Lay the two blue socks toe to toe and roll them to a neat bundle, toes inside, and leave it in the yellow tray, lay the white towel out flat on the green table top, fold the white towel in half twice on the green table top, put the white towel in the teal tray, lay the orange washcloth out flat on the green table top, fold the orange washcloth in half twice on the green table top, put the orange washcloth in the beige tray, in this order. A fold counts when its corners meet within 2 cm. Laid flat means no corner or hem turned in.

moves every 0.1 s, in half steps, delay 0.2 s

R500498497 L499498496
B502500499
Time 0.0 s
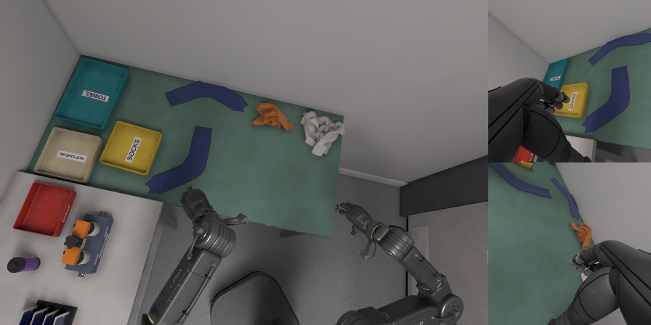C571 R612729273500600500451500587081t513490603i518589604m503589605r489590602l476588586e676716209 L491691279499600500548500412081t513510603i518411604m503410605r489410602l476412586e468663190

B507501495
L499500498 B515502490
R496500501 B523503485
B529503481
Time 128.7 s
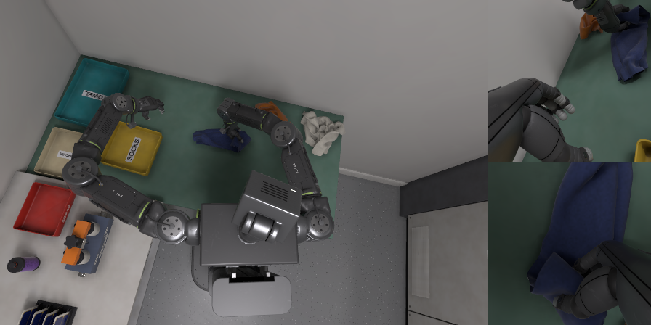C571 R526790368568556453453583531007t513527605i517547606m503546605r490541602l476541592e560712341 L435765384508600505417509445045t513490604i518432605m503432605r490432602l477430592e403706300

R507498496503500503500i500498500
R513494491510504512500
R522490486518508524500e584466515
R526490481525512532500
R527490479526512536500i500497499e614470507
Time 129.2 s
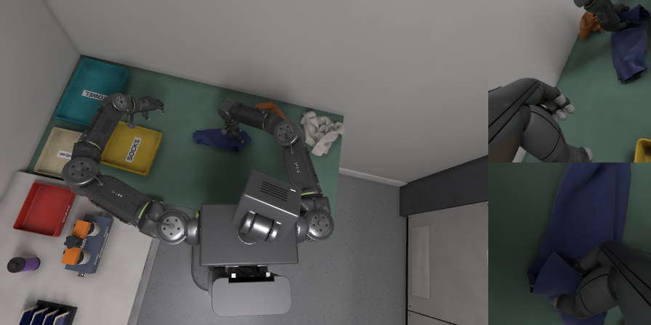C571 R527790368566559454451580534007t513527605i518547606m503546605r489540602l476541592e562711342 L435765384508600505417509445045t513490604i518432605m503432605r490432602l477430592e403706300

R526490478526512536500e615482499
R524492476526512536500
R524492479526512536500e607494487
R523496478527510535500
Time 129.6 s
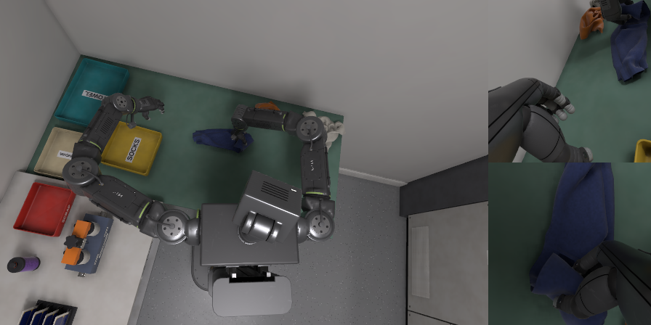C571 R531789365551577461440564548007t513527605i518547606m503546605r489540602l477541592e580705343 L435765384508600505417509445045t513490604i518432605m503432605r490432602l477430592e403705300

R523500478527510535500
R523504478529508533500
R521506479529508533500
R520508480529508533500
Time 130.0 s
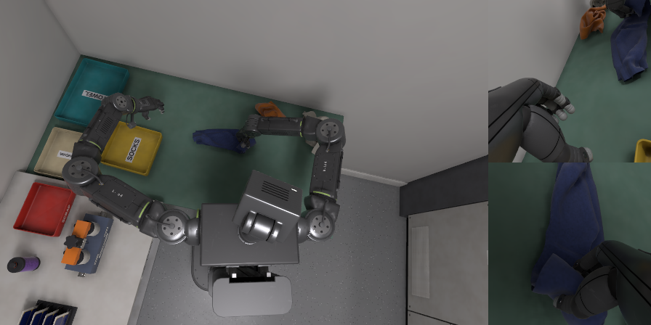C571 R534790363533590472433544560007t513527605i518547606m503546605r489540602l477541592e596704341 L435765384508600505417509445045t513490604i518432605m503432605r490432602l477430592e403705300

R518508482529506533500
R517510483530504535500
R516510481530504535500
R514512483532504534500
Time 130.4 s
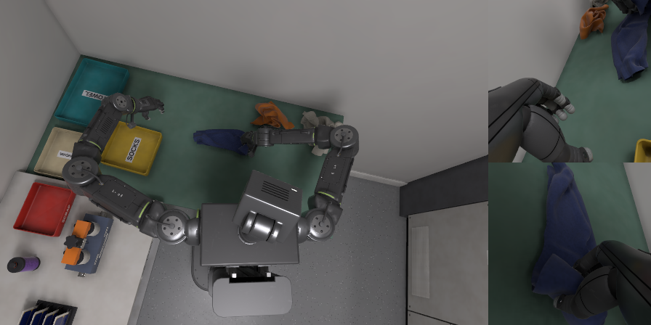C571 R536791361516598486430521568007t513527605i518547606m503546605r489540602l477541592e609706336 L435765384508600505417509445045t513490604i518432605m503432605r490432602l477430592e403705300

R511514485532504534500
R510512487530504529500
R508508491521502521500
hold
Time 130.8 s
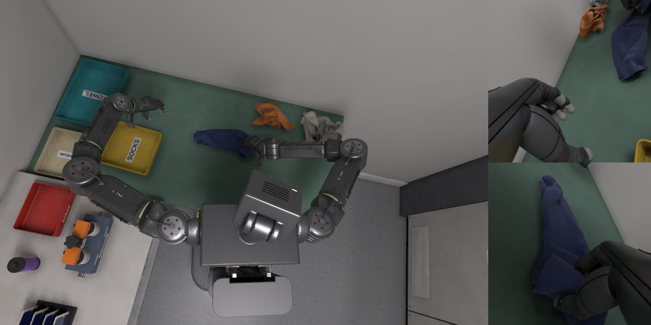C571 R537793359497600503430496571007t513527605i518547606m503546605r489540602l477541592e620716329 L435765384508600505417509445045t513490604i518432605m503432605r490432602l477430592e403705300

hold
hold
hold
hold
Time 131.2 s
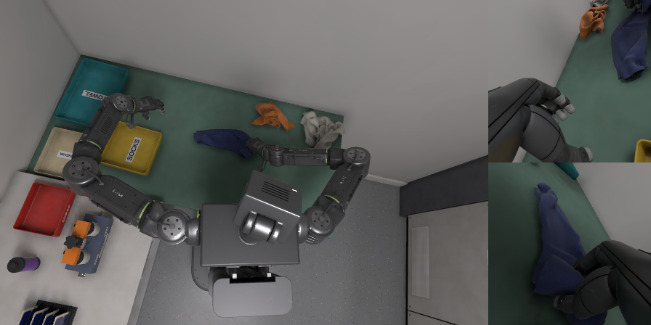C571 R537794359490599510431486571007t513527605i518547606m503546605r489540602l477541592e625722323 L435765384508600505417509445045t513490604i518432605m503432605r490432602l477430592e403705300

R497500503i500498499e491494511
R495500507499500498500t500496501i500506501m500507502r499509502l497508502
R492500509t500481501i500523501m500519502r498524503l496526502
R492500509497500497500t500471500i500532500m501533500r498538500l500534499
R492500509t500475498i500527498r501528499l502528496
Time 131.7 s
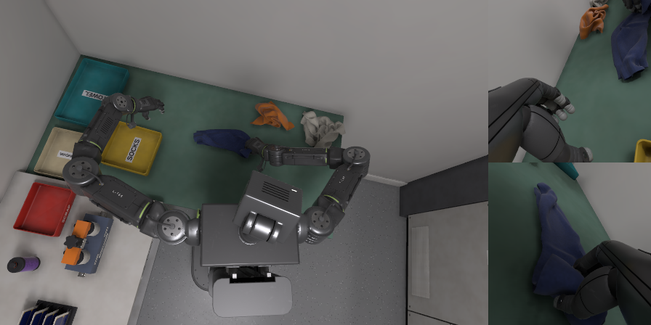C571 R537794359490599510431486571008t513527605i518548606m503547606r489542603l476543592e624722324 L435765384508600505417509445045t513490604i518432605m503432605r490432602l477430592e403705300

R494500508497500497500m501517498l502515496
R492498507r502508498l502508497
R494498508499500498500t500498500
R494496508
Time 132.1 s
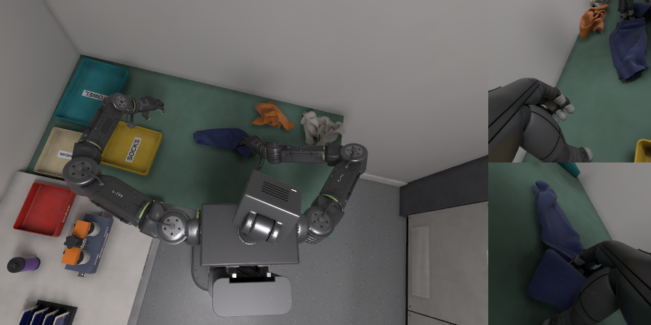C571 R536794361492599508431488571068t513499605i518580606m504579606r489577604l475576591e622721326 L435765384508600505417509445045t513490604i518432605m503432605r490432602l477430592e403705300

R495496507
R497492503503500503500
R499486498505498506500
R502478496507498508500
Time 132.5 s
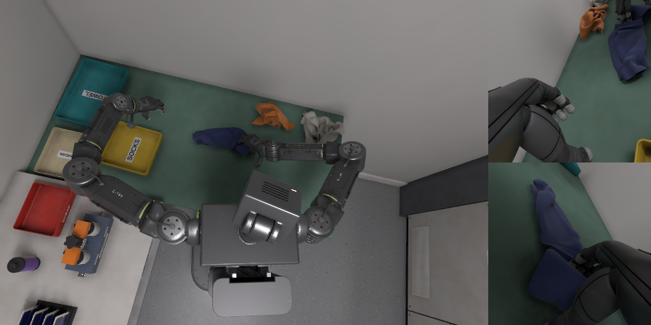C571 R534794362493599508431489571072t513497605i518581605m504581606r490582602l476582589e621720328 L435765384508600505417509445045t513490604i518432605m503432605r490432602l477430592e403705300

R503472495509498508500
R505464496509498508500
R503454495509496508500
R506446495508496509500
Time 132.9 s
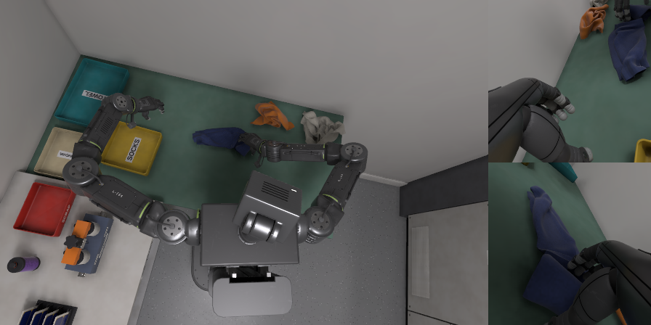C571 R534791362489599511430485570072t513497605i518582605m504581606r490582602l476582589e622720326 L435765384508600505417509445045t513490604i518432605m503432605r490432602l477430592e403705300

R508444491508496509500
R508458493507498508500
R505474496
hold
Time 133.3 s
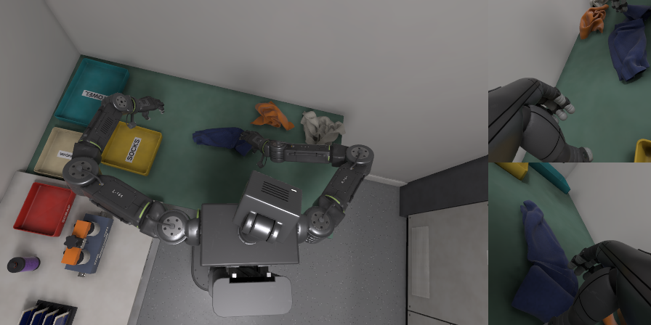C571 R534784362485598515430478568072t513497605i518582605m504581606r490582602l476582589e626718323 L435765384508600505417509445045t513490604i518432605m503432605r490432602l477430592e403705300

hold
hold
hold
R505504493504500505500t500505500i500494500m500495500r500495500l500495502
R508510488508500509500t500510500i500488500m500489500r500489500l501490503
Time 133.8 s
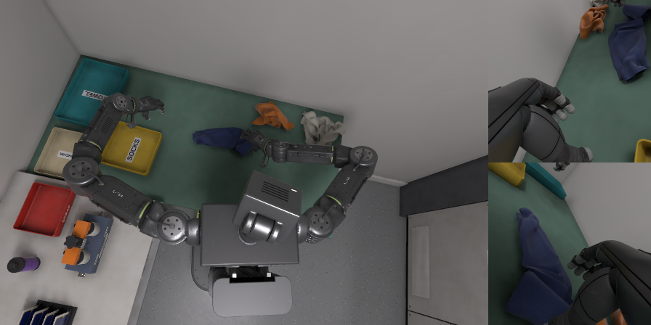C571 R535780362483597517430476567072t513497605i518582605m504581606r490582602l476582589e628717322 L435765384508600505417509445045t513490604i518432605m503432605r490432602l477430592e403705300

R510516487512498511500t500510500i500488500m500488500r500489500l501490502
R511520488513498512500t500510500i500488500m500488500r500489500l500490501
R508522491513498512500t500510500i500495500r500489500l500495500
R506524492512498514500t500509500i500495500m500495500r500495500l500495500
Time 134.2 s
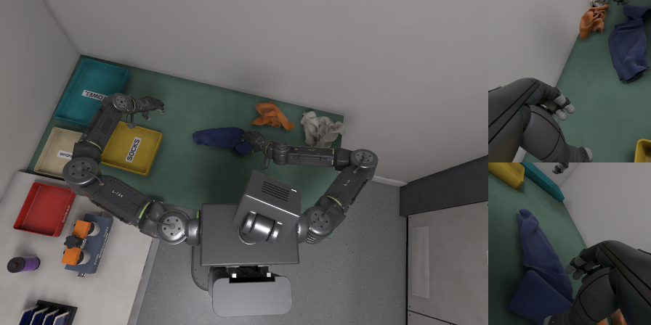C571 R535782361479596520431471566053t513505605i518571605m504572606r490573602l477573592e630720320 L435765384508600505417509445045t513490604i518432605m503432605r490432602l477430592e403705300

R505526493t500499500i500498500r500496500l500496500
R505526496t500504499i500494499m500496499e501524489
R503528497t500503500i500498500m500498500
R502530499t500506499i500498500m500499500l500499500
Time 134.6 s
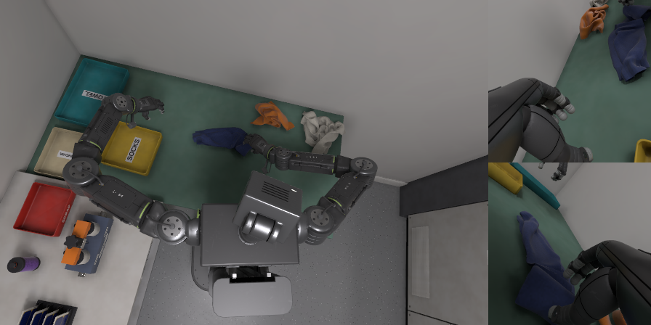C571 R536785360473593526432463563037t513514605i518564605m504564606r490564602l477566592e632727315 L435765384508600505417509445045t513490604i518432605m503432605r490432602l477430592e403705300

R499534498t500501500i500501500
R498534501
R499526498
hold
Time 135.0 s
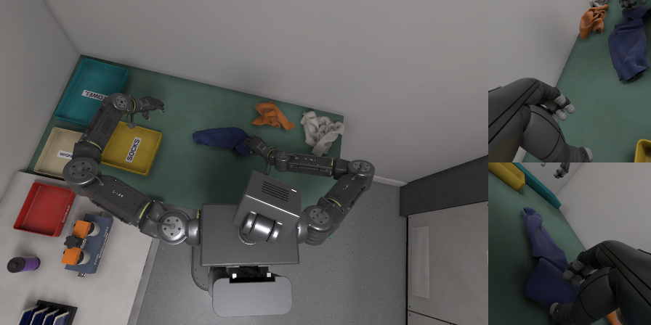C571 R536790360472592526433462563031t513518604i518561605m504562605r490563602l477564592e632731314 L435765384508600505417509445045t513490604i518432605m503432605r490432602l477430592e403706300

hold
hold
hold
hold
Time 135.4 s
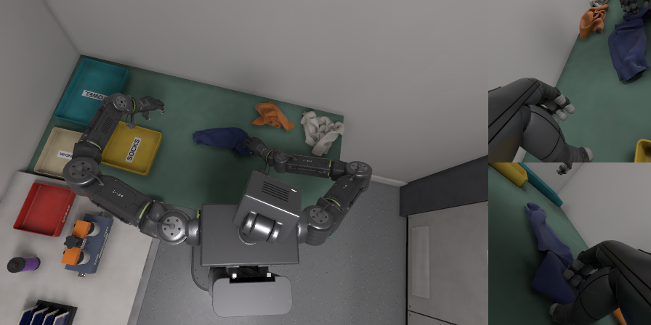C571 R536793360472592526432462563032t513517604i518562605m504562605r490563602l477564592e631733314 L435765384508600505417509445045t513490604i518432605m503432605r490432602l477430592e403706300

R500500500t500504500i500496500m500495500r500494500l500495500
hold
Rt500504500m500495500r500494500l500495500
Rt500504500i500496501m499495500r500494500l500495500
R500500500t500504500m499495500r500494500l500495500
R498500501t500504500i500496500m500494500r500494500l500495500
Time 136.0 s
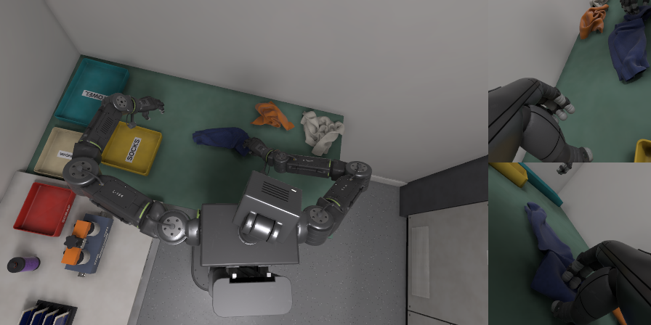C571 R536794360472592526432462563024t513521604i518558605m504558605r490557602l477559592e631733314 L435765384508600505417509445045t513490604i518432605m503432605r490432602l477430592e403706300

Rt500504500i500493500m500494500r500494500l500495500
Rt500504500m500494500r500494500l500495500
R499500498t500504500i500494500m500494500r500494499l500495500
R497500500t500505500i500493499m500493499r500494499l500495500
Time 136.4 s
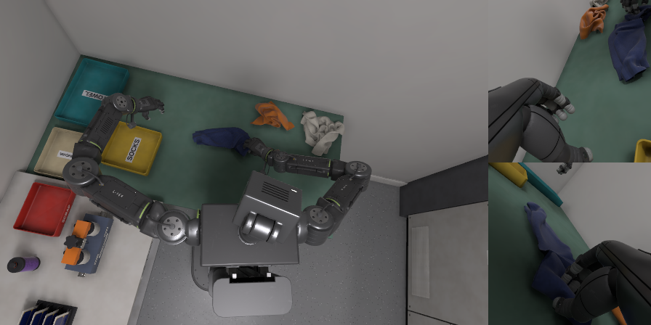C571 R535794361472592526432462563015t513525604i518554606m503552606r490550603l477553592e630733314 L435765384508600505417509445045t513490604i518432605m503432605r490432602l477430592e403706300

Rt500505500i500493499m500493499r500494500l500495500
R500500500t500506500i500493500m500493499r500495500l500495500
Rt500507499i500493499m500493499r500495500l500494500
Rt500507499i499492498m501493499l500495500
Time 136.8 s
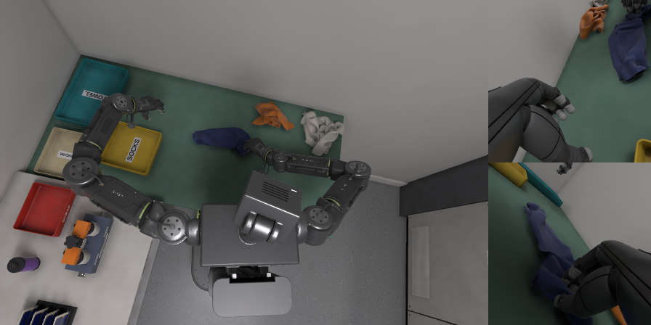C571 R535794361472592526433462563005t513528605i518547606m503546606r489543602l477547592e630733314 L435765384508600505417509445045t513490604i518432605m503432605r490432602l477430592e403706300

Ri499496498m501496498
Rt501513496i499493497m501495497
Rt501519493i499490496m501493496
Rt502522492i499488496
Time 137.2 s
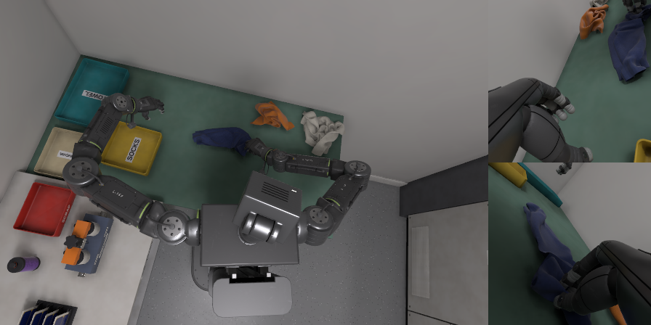C571 R535793361472592526432462563003t513528606i518545606m503543607r489539603l476541592e630733314 L435765384508600505417509445045t513490604i518432605m503432605r490432602l477430592e403706300

hold
Rm500492496
hold
hold
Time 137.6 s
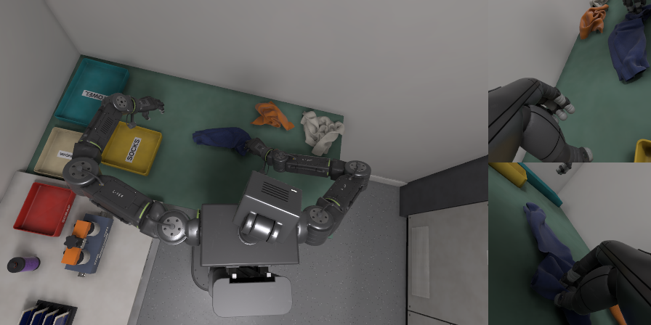C571 R535793361472592526433462563002t513530606i519545606m504544607r489539603l477540592e630733314 L435765384508600505417509445045t513490604i518432605m503432605r490432602l477430592e403706300

R502502496499500498500
R508500493493500492500
R514496488486498483500
R517494486480496477500
R515492487478496474500e482422547
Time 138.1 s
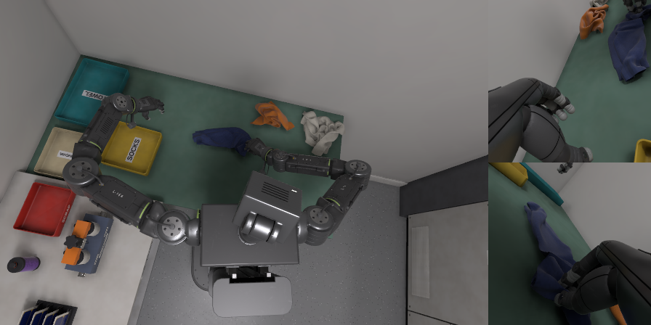C571 R535793360474593525432464563001t513530605i519545606m503544607r489539603l477540592e630732315 L435765384508600505417509445045t513490604i518432605m503432605r490432602l477430592e403706300

R512490490477496473500
R508488493475496471500
R503484497474494470500
R500482500473490468500
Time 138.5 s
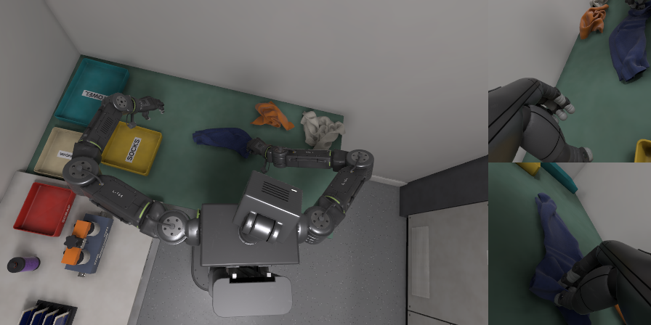C571 R538792358486598513427481565001t513530605i519545606m503543607r489539603l477540592e628722321 L435765384508600505417509445045t513490604i518432605m503432605r490432602l477430592e403705300

R497478505473488465500e429404556 Le501500504
R495476507473488465500e424412550
R494476511473488463500e427430541
R491478511473488463500
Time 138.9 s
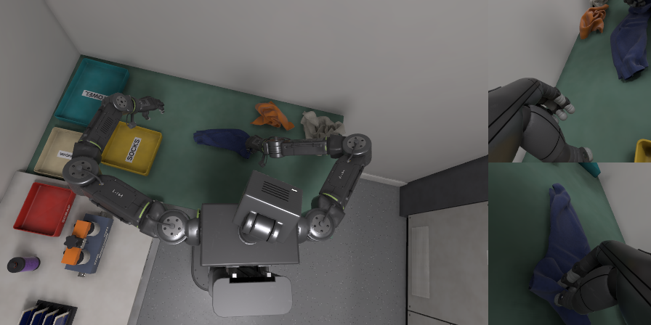C571 R538790358503600498422504563001t513530606i519544606m503543607r489539603l477540592e620708330 L435765384508600505417509445045t513490604i518432605m503432605r490432602l477430592e403705300

R488482510474488464500e421460534
R485484513474486464500
R482488516474486464500
R479490518476486463500
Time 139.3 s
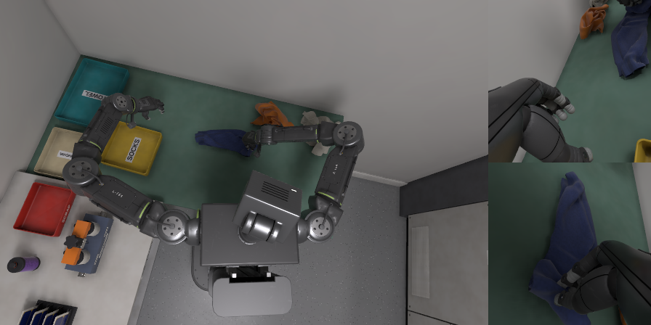C571 R538787360524596485421528555001t513530605i519544606m503543607r489538603l477540592e608698336 L435765384508600505417509445045t513490604i518432605m503432605r490432602l477430592e403705300

R476492521476486463500
R474494522477486464500
R471500522480486464500
R470506520481486466500e407546514
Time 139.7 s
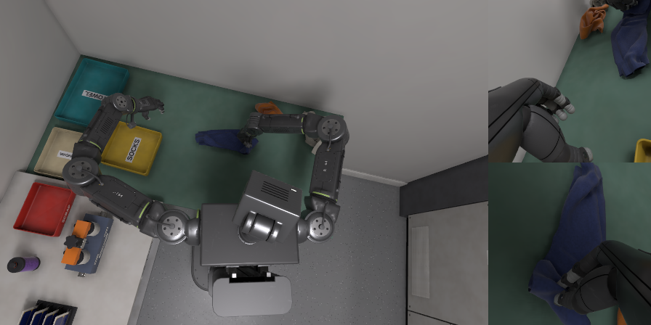C571 R535785363544586475426551544001t513530606i519544606m503543606r489538603l477540592e595696341 L435765384508600505417509445045t513490604i518432605m503432605r490432602l477430592e403705300

R467512517483484465500
R467518517484484466500
R466524516486484465500
R468528515485486468500e392570485
